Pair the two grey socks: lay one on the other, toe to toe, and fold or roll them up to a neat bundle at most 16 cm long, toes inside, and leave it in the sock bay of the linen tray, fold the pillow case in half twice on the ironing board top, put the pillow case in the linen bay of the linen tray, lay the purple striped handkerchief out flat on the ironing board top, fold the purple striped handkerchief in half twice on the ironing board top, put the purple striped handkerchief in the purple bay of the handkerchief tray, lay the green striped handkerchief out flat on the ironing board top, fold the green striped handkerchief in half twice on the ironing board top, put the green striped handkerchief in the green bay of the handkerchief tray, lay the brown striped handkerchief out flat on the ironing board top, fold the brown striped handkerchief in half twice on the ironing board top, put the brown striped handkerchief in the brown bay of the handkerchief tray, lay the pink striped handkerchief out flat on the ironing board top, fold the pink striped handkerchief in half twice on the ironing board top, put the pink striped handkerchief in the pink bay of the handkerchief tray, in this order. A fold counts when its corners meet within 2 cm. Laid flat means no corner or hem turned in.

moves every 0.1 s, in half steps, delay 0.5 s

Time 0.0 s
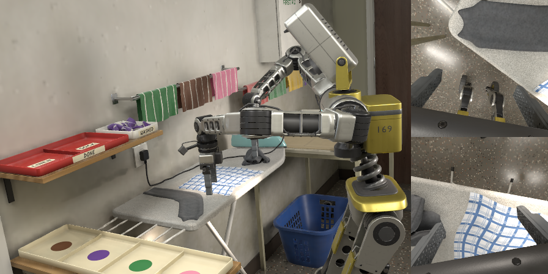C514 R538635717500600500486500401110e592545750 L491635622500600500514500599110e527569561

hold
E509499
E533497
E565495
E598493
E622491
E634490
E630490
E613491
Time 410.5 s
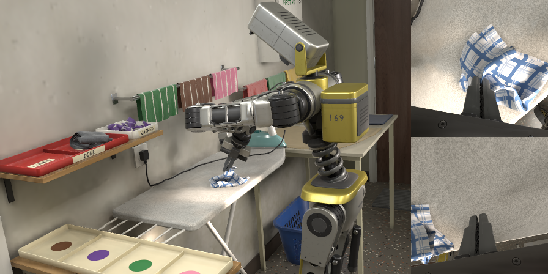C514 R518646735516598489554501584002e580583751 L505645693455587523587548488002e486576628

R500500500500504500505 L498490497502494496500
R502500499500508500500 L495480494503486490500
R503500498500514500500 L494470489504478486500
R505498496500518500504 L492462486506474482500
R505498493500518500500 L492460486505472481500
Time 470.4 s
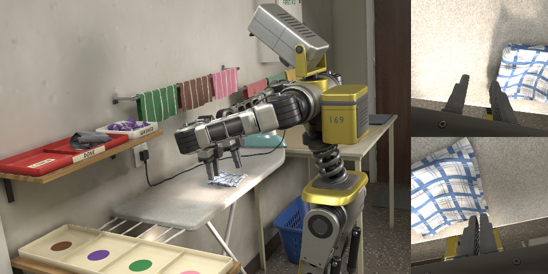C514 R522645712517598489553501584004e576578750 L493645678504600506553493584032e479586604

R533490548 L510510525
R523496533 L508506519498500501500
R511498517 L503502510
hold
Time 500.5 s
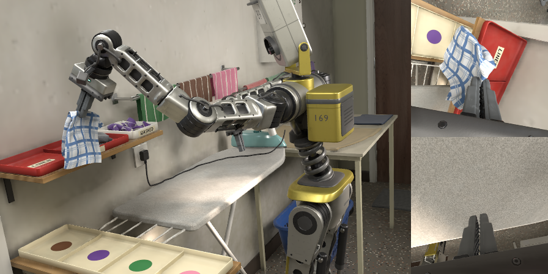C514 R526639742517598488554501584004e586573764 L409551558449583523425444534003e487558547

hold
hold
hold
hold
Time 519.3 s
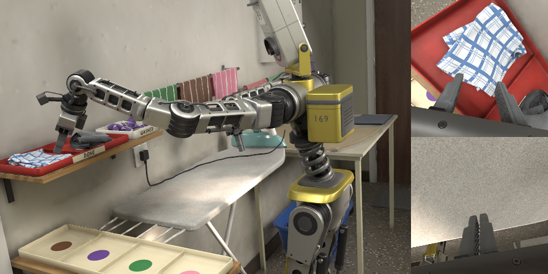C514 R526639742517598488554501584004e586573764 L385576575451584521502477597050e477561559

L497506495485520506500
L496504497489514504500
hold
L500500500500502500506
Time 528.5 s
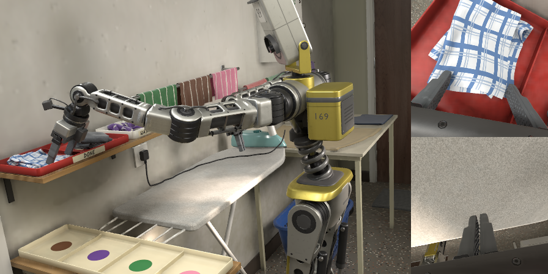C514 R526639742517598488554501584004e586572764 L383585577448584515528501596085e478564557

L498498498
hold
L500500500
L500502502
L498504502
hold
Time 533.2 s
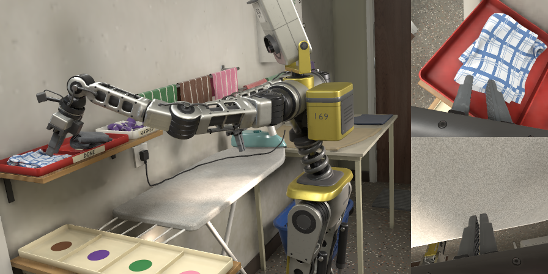C514 R526639742517598488554501584004e586572764 L381578566444583505509500600021e478561558

hold
hold
hold
L498500500
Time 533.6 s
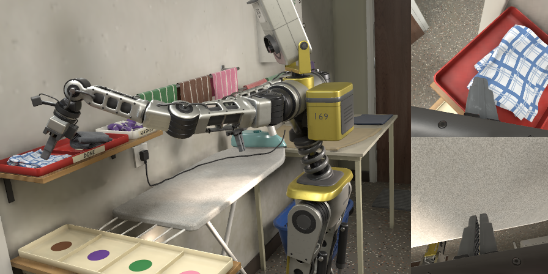C514 R526639742517598488554501584004e586572764 L378580561442582500500499600000e477561560

hold
L500500500
hold
hold
L498504500
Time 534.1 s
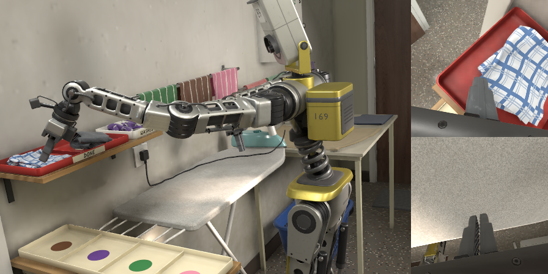C514 R526639742517598488554501584004e586572764 L377580560443582500499500600000e476561560

L494510501
L494512501
L494512501
L496510499
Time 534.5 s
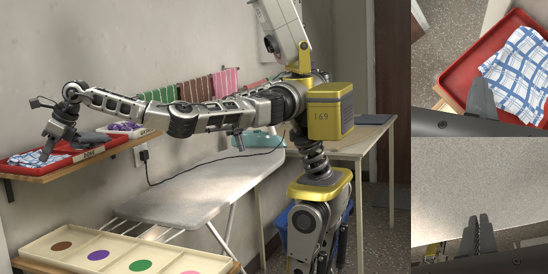C514 R526639742517598488554501584004e586572764 L377580560443582500499500600000e476561560

L500508500
L500508500
L500508500
L500510500
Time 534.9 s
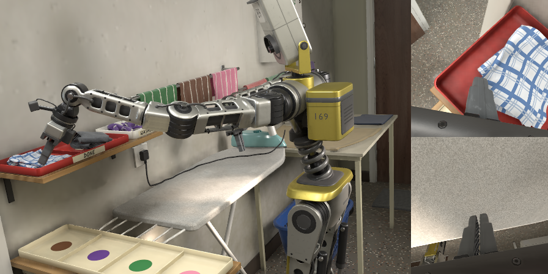C514 R526639742517598488554501584004e586572764 L376583560443582500499500600000e476562561

L500510500
L500500500
L500498500
hold
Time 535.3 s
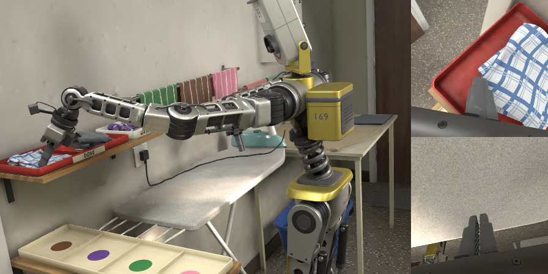C514 R526639742517598488554501584004e586572764 L376584560443582500499500600000e476563561

hold
hold
hold
hold
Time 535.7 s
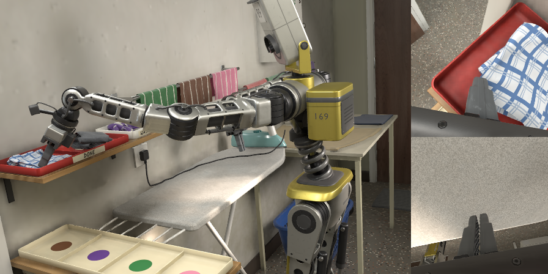C514 R526639742517598488554501584004e586572764 L376584560443582500499500600000e476563561

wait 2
L498500500
L498502500
L498502500
L498502500
hold
L498502500
L496504497
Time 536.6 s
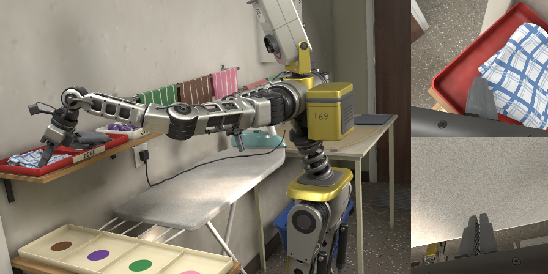C514 R526639742517598488554501584004e586572764 L376584560443582500499500600000e476562561

L495502495
L493502493
L493502493
L495500491
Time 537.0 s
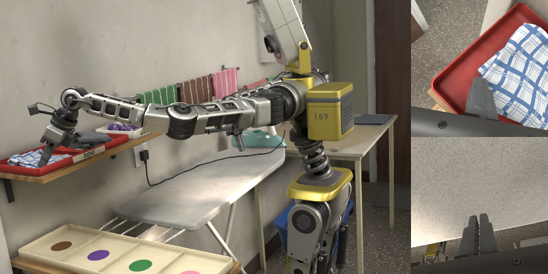C514 R526639742517598488554501584004e586572764 L375585560443582500499500600000e475562561

L495500491
L493500493
L493500495
L495500493
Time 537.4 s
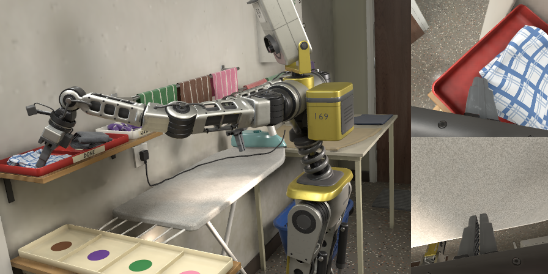C514 R526639742517598488554501584004e586572764 L374585560443582500500500600000e474562563

L495500493
L493500493
L493500495
hold
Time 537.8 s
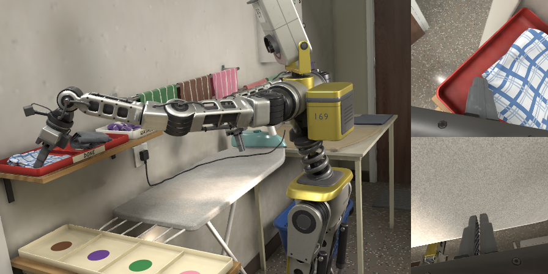C514 R526639742517598488554501584004e586572764 L373585558443582500499500600000e473560566

hold
hold
L500502500
hold
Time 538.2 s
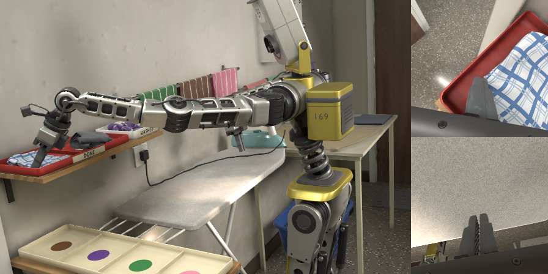C514 R526639742517598488554501584004e586572764 L372584557443582500499499600000e472558570

L498504500
hold
L498504500
hold
hold
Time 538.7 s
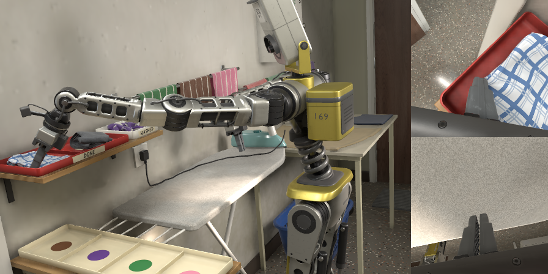C514 R526639742517598488554501584004e586572764 L372585556443582500499500600000e472558570

hold
L498504498
L496504497
L497504495
L497504493
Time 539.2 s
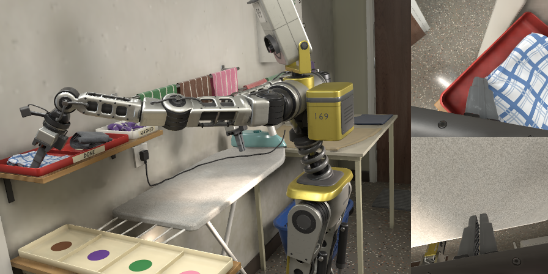C514 R526639742517598488554501584004e586572764 L372585556443582500499500600000e472558570

L497504493
L497504493
L499504492
hold
hold
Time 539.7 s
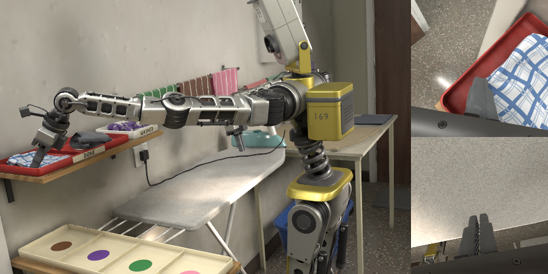C514 R526639742517598488554501584004e586572764 L371585556443582500500499600000e471556573

hold
hold
hold
hold
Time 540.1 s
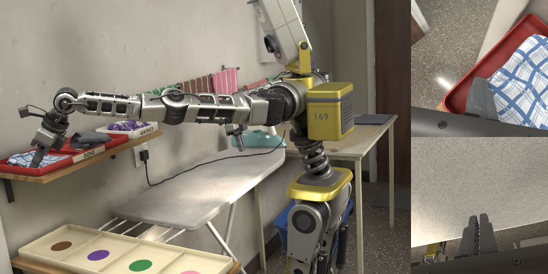C514 R526639742517598488554501584004e586572764 L371585555442582500500499600000e471554575

hold
L495500495497494506500
L497492495498492512500
L504478501500496512500
L509466507500500512500
L515472520499510506500
L524484528498518498500
L528492530499522492500
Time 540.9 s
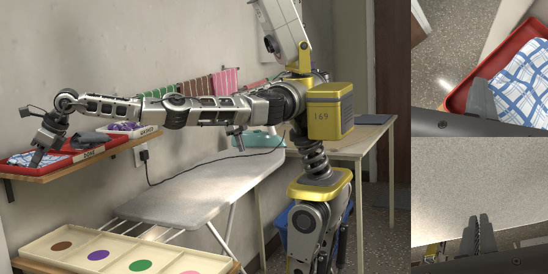C514 R526639742517598488554501584004e586572764 L370584555439579497496501600000e473560567

L531496533499524490500
L531498535499524490500
L528500532499522490500
L521502525501516494500
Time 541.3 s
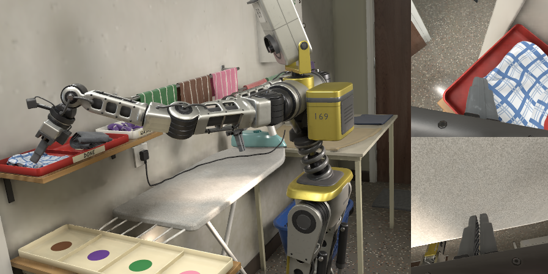C514 R526639742517598488554501584004e586572764 L374578558436577500502501600000e477562559

L514502516501510496500
L509500507
hold
hold
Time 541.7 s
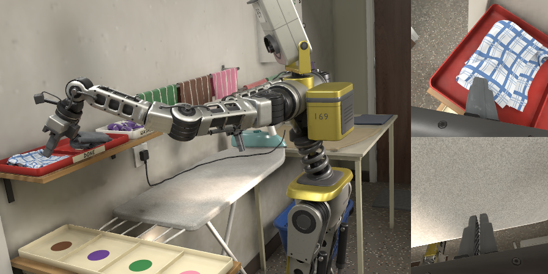C514 R526639742517598488554501584004e586572764 L381578566443581511520501598000e478563557

hold
L498504498500504500500
L497508495500506500500
L495514491502506500500
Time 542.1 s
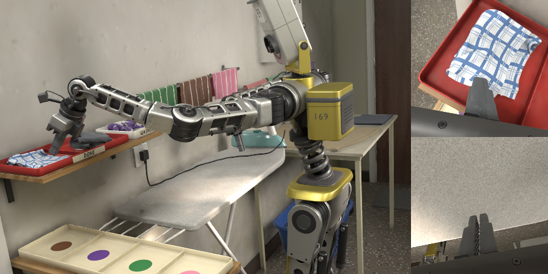C514 R526639742517598488554501584004e586572764 L383578568445582513524501597000e479563556

L495516491502508500500
L495514491500508500500
L497508495500506500500
L498504498
hold
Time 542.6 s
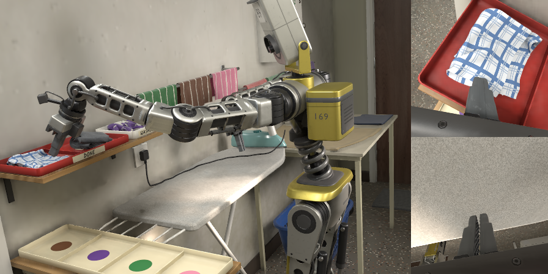C514 R526639742517598488554501584004e586572764 L382579567445582515527500596000e479563556

hold
hold
L500504500
L502510498
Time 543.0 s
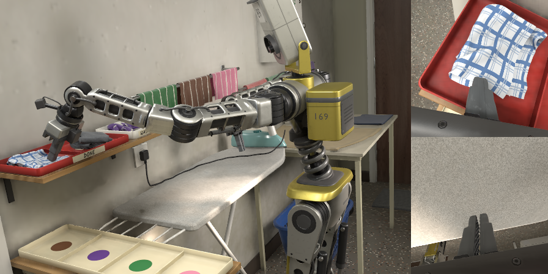C514 R526639742517598488554501584004e586572764 L381582566446582519532500595000e478563557

L500510498
L498510500
L498508502
L500508500
L500508500
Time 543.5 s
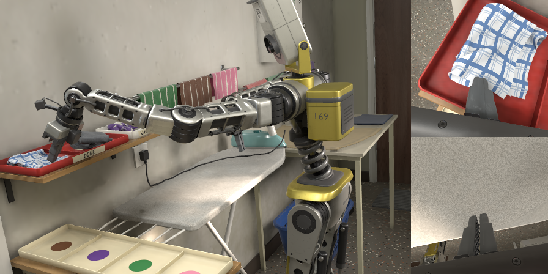C514 R526639742517598488554501584004e586572764 L382583566446582519532500595000e479564556

L500506500
L500500500
L500498500
hold
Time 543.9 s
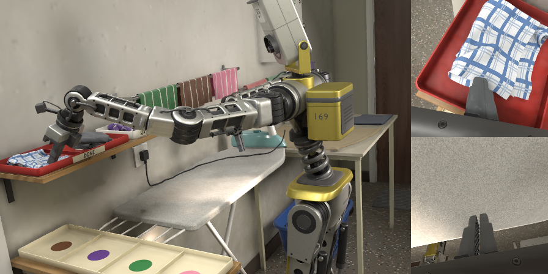C514 R526639742517598488554501584004e586572764 L381585566446582518532500595000e479565556

hold
hold
hold
hold
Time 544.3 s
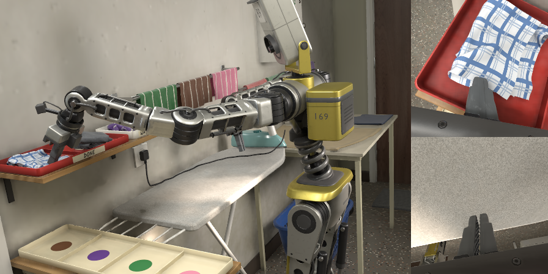C514 R526639742517598488554501584004e586572764 L381585566446582518532500595000e479565556

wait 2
L498502500
hold
L498504502
L498504502
hold
L496504499
L494504499
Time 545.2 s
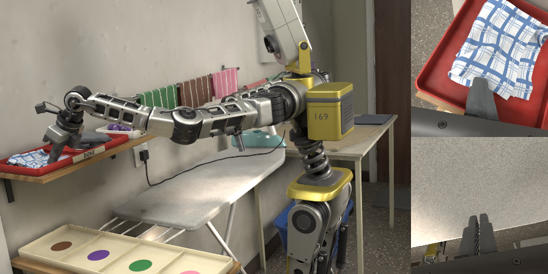C514 R526639742517598488554501584004e586572764 L381585566446582519532500595000e479565556

L493504495
L493504493
L493504493
L493504491
L493502491
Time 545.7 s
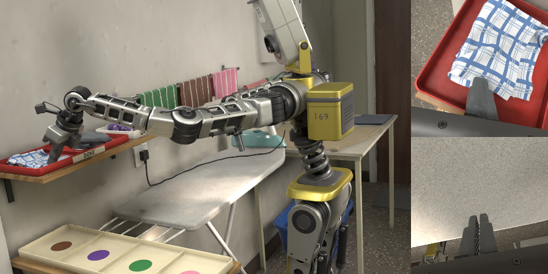C514 R526639742517598488554501584004e586572764 L381585566446582519532500595000e478565557

L491502491
L493502493
L493502493
L493502493
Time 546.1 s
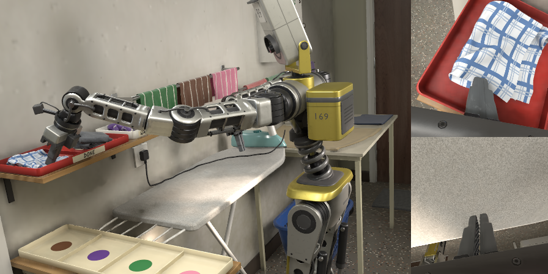C514 R526639742517598488554501584004e586572764 L380585565446582519532499595000e477564558

hold
hold
hold
L500494498
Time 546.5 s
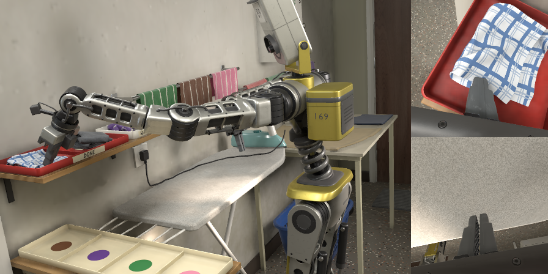C514 R526639742517598488554501584004e586572764 L378585563446582519532499595000e476563561

L502484498
L505474505498506500500
L508472511498512498500
L511482522499512496500
L512494530497512495500
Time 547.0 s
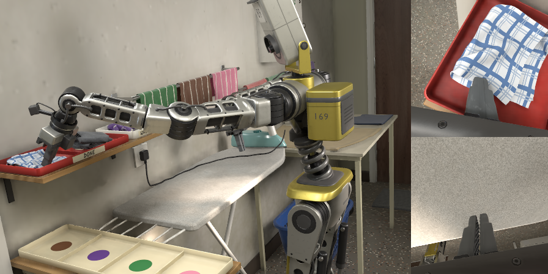C514 R526639742517598488554501584004e586572764 L378584562446582518532500595000e475562561

L508502526
L506508515
hold
L502502500
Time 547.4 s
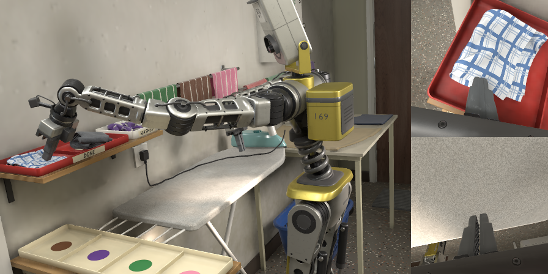C514 R526639742517598488554501584004e586572764 L380579565448583521538500593000e475559563

L500500502
hold
hold
L504504503
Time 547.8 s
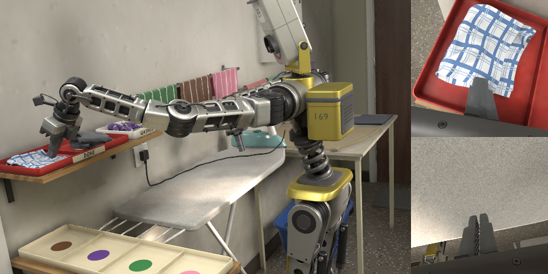C514 R526639742517598488554501584004e586572764 L381580569450584521541501591000e475561562

L505508507502502500500
L505508507
L507508505
L507508507
L505510505500500498500
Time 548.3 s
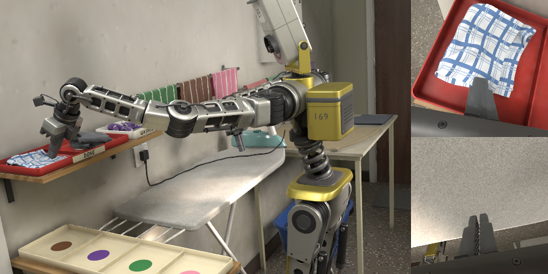C514 R526639742517598488554501584004e586572764 L381581569450584522541501591000e476562561

L502510502
L500512500
L500510498
L502506498
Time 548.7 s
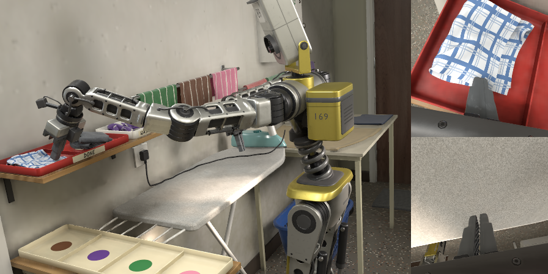C514 R526639742517598488554501584004e586572764 L383583571450584523542500591000e477564559

L502506500
L500508500
L500500500
L500498500
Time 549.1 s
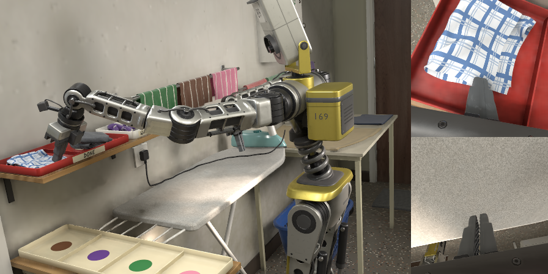C514 R526639742517598488554501584004e586572764 L383585571451584523542500591000e477565558

hold
hold
hold
hold
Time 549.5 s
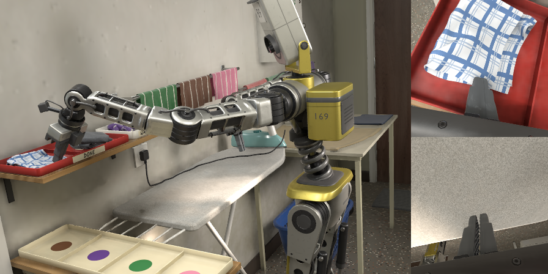C514 R526639742517598488554501584004e586572764 L383585571451584523542500591000e478565558

hold
hold
L498500502
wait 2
L500502502
L501502506
L502502510
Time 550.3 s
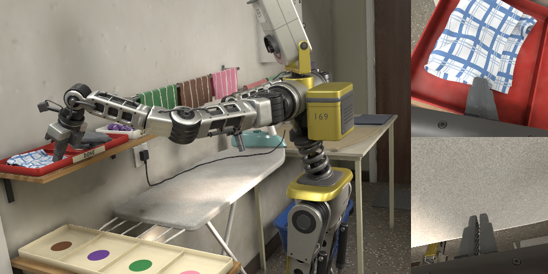C514 R526639742517598488554501584004e586572764 L383585571451584523542500591000e477565558

L502502510
L503502509
L502502510
L502502510
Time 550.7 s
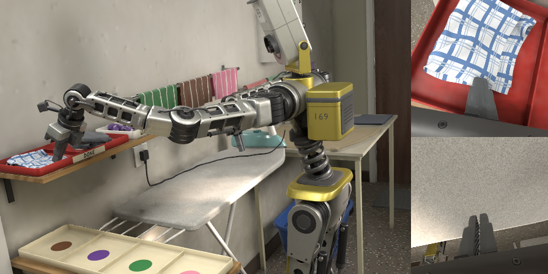C514 R526639742517598488554501584004e586572764 L383585571451584523542500591000e477565558

L503502509
L503502509
L501502508
hold
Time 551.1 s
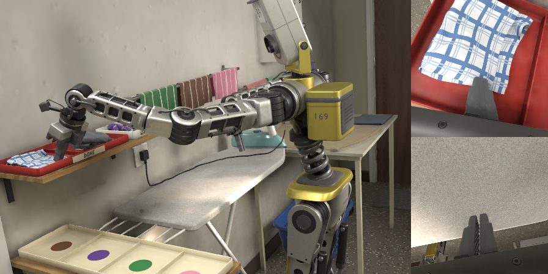C514 R526639742517598488554501584004e586572764 L384585573451584523542500591000e478565557

L499502504
hold
hold
L502492500
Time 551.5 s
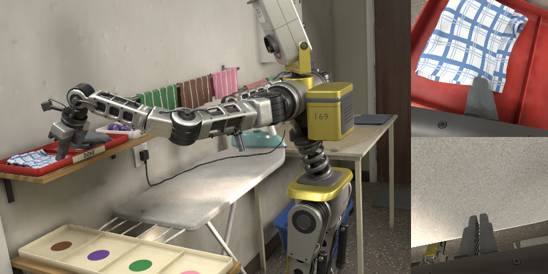C514 R526639742517598488554501584004e586572764 L384585575451584523542500591000e478566557

L502482498500500500518
L497474493504496501500
L490470486506490499540
L479478477507486497523
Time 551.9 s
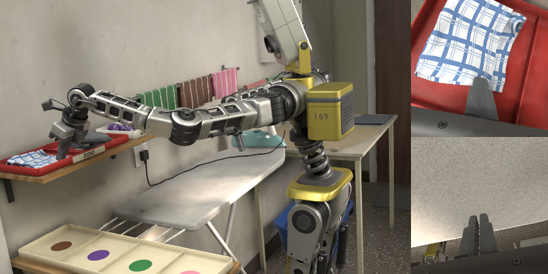C514 R526639742517598488554501584004e586572764 L384585576451584523541500591000e478566557

L474488474507486497512
L479500481504492499500
L486508488
L493508493
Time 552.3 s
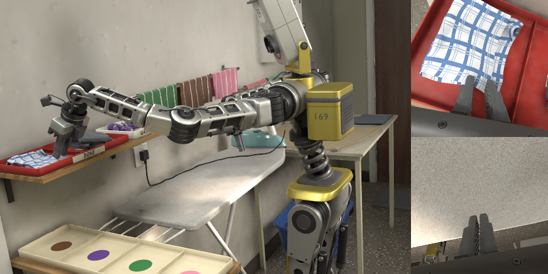C514 R526639742517598488554501584004e586572764 L383580574450584523538497592040e477563559

hold
hold
hold
L500502498500498500500
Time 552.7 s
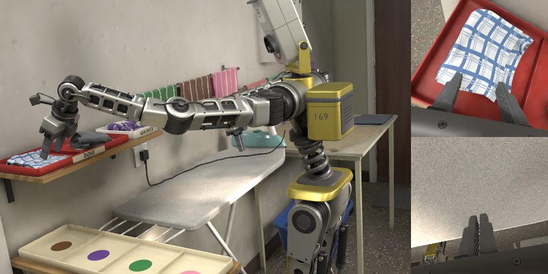C514 R526639742517598488554501584004e586572764 L379579570450584523532493594052e473559566

L500508498
L500512498
L500510500
L498510500
L498510500
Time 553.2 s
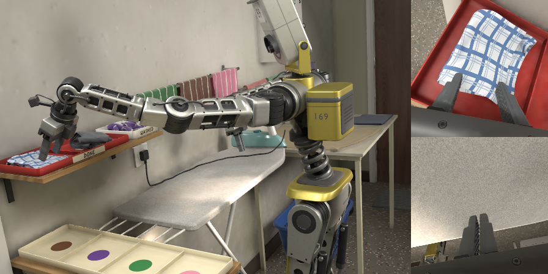C514 R526639742517598488554501584004e586572764 L379580570450584523532494594052e473559566

L498510500
L500510500
L502508500
L502506498
